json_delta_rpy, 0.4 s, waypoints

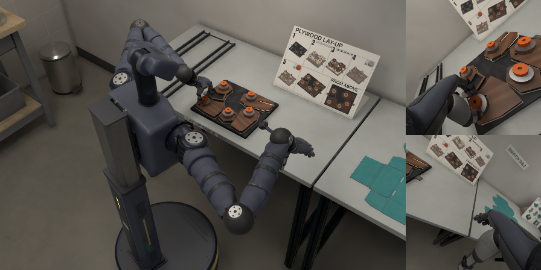R 381 -419 155, 0 0 -100, 100 0 0, 96, tips 15 -12 123, 21 106 124, 4 106 125, -13 107 122, -28 104 102. L 416 152 66, 0 -1 -100, -99 -15 1, 38, tips 15 -21 124, 24 -73 126, 6 -73 125, -10 -40 66, -21 -39 59. Base. Camera -476 -1035 1351, 41 56 -72, 78 -62 -4

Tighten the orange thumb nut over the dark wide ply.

{"right": {"position": {"x": 0.2, "y": -0.3, "z": 0.0}, "rotation": {"roll": 0.1, "pitch": 0.0, "yaw": 0.0}, "thumb": {"thumb_x": 0.0, "thumb_y": 0.1, "thumb_z": 0.0}, "index": {"index_x": 0.0, "index_y": -0.1, "index_z": 0.0}, "ring": {"ring_x": 0.0, "ring_y": -0.1, "ring_z": 0.0}}, "left": {"position": {"x": -0.5, "y": -0.4, "z": 0.0}, "rotation": {"roll": 0.8, "pitch": 0.3, "yaw": 51.4}, "thumb": {"thumb_x": 0.1, "thumb_y": 0.3, "thumb_z": 0.0}, "index": {"index_x": -0.1, "index_y": -0.6, "index_z": 0.0}, "ring": {"ring_x": 0.0, "ring_y": -0.1, "ring_z": 0.2}, "little": {"little_x": 0.6, "little_y": 0.1, "little_z": -0.7}}, "base": {"forward": 0.0, "left": -0.1, "turn_left": 0.0}}
